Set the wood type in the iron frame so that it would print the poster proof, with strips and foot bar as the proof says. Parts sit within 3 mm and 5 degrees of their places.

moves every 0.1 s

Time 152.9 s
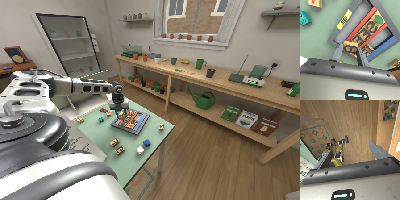C536 R610536225500600500577500436110e600500157 L456621369500600499600500503041e409537320 E540536

L550501515501531500500
L544503514500528500500e534508523
L534506510500522500500e529505518
L524508506500515499500
L512508503501508499500
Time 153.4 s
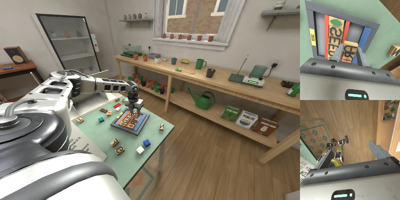C536 R610536225500600500577500436110e600500157 L475624375500600500593500463041e424541331 E540536

L504506502
hold
L500501500
L500501499500500501500
hold
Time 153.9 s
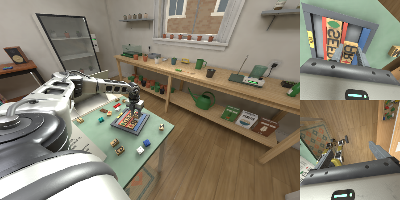C536 R610536225500600500577500436110e600500157 L476625375500600500592500462041e425542331 E540536

L500500500
hold
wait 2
L501500500499500500500
L503501500
L502504500
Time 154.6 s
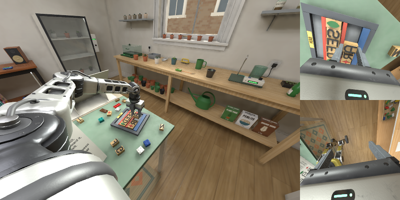C536 R610536225500600500577500436110e600500157 L476625375500600499592500462041e426542332 E540536

L501508499
L499510497
L498510496
L498508495
L498506495
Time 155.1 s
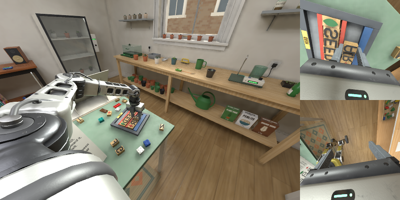C536 R610536225500600500577500436110e600500157 L476630374500600499593500462041e426544332 E540536

L499504497
hold
hold
L500500500
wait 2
L500500500500500500515
L500500500500500500504
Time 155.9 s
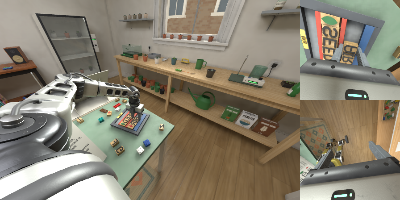C536 R610536225500600500577500436110e600500157 L475631373500600499592500462052e426544331 E540536

L500497500
L500492500
L499486498500502500500
L497481495499506500500
L493481489499514501500
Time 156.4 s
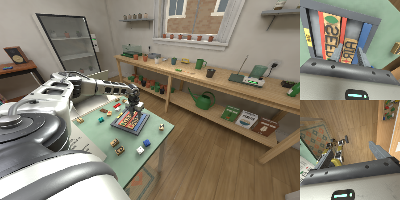C536 R610536225500600500577500436110e600500157 L475626372500600499591500458045e424542330 E540536

L489483482498523501500
L484488474497532502505
L480494469497540502500
L477498465497545503500
L475500464498547504500
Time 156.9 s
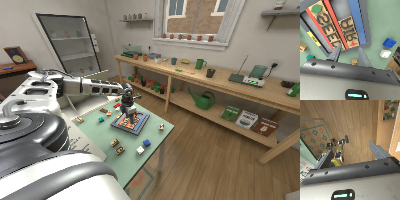C536 R610536225500600500577500436110e600500157 L466620358494600497550500413050e413538324 E540536

L475500464498547504500
L476500465499547504500
L477501466500546504500
L478502466500545504505
L480503470500541504504
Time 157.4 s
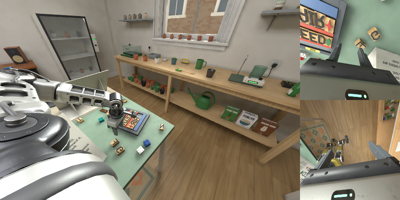C536 R610536225500600500577500436110e600500157 L453620339487599505467500406055e401533312 E540536

L485506475501534503500e486494482
L489511482501525502500e491498489
L494514490500515501500
L497513496500506500500
L499511498
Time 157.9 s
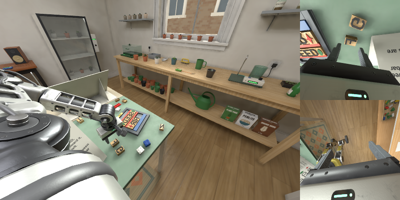C536 R610536225500600500577500436110e600500157 L448626331487599512432500427054e398532307 E540536

L500506499500500500500
hold
hold
hold
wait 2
L501506500500500500497
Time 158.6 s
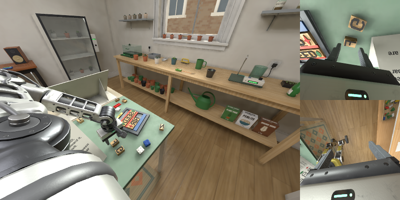C536 R610536225500600500577500436110e600500157 L448627331487599512432500427053e398532308 E540536

L501512500
L501513499
L501511500
L500508500
L500506500
